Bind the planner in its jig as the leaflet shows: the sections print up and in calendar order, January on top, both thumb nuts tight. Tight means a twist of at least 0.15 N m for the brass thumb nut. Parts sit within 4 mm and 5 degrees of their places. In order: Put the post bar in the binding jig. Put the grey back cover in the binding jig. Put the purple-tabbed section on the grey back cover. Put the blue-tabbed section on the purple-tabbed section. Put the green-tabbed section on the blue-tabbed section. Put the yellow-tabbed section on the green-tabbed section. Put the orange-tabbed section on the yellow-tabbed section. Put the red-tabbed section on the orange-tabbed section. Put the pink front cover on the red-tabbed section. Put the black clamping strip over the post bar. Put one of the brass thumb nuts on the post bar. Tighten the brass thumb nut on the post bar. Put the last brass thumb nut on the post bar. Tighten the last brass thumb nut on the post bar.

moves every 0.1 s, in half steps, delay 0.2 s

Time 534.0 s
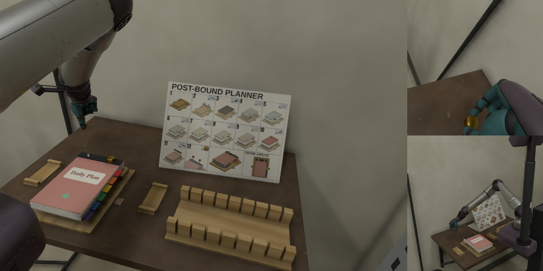C533 R402618442500600500461500592008t516530624i516561625m507545563r490543556l478542551e461509367

R521498395497460501500e518448466
R541500424500466500500e468424479
R554500448500470500500e429412487
R567502458500470500500
R583508458497470501500t501508498i501493498
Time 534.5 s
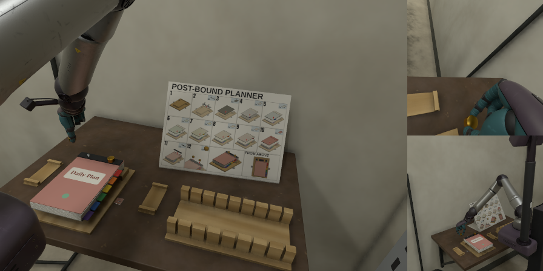C533 R405617424500600501439500579008t516530624i516561625m507545563r490543556l478542551e463498361

R577510467497474501500t500504499i500496499
R555508476m499499501r500500501l501499501
Rm499499502r500500502l501499502
R510500493500496500500
hold
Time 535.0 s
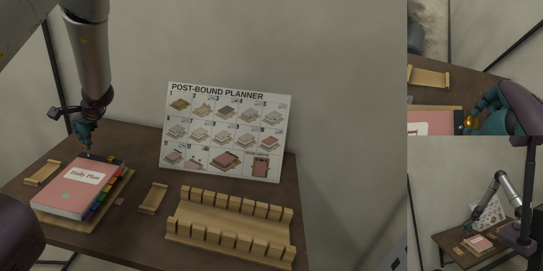C533 R417619418499600499428500569009t516529624i515562625m506545564r490543557l478541552e456491360

hold
R499502497
R498518499
R496534500
R496536500
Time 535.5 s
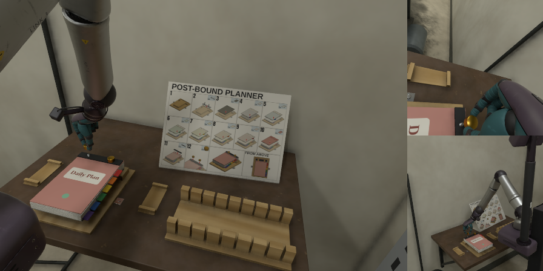C533 R418619418500600500427500569009t516529624i515562625m506544565r490543558l479541553e456492360

R498528499
hold
hold
hold
hold
